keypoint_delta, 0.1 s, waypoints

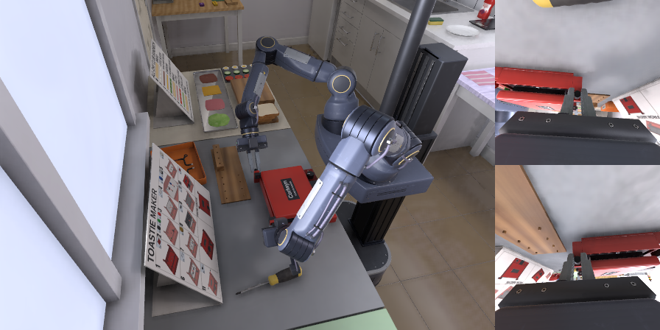R 23 810 835, 14 71 -69, 98 0 20, 12. L 80 808 564, -14 71 69, -98 0 -21, 12. Base. Camera 1691, -1 69 73, 100 1 0

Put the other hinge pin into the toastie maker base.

R500500497513499503489500499 L499500502512499503488499498 B500500500
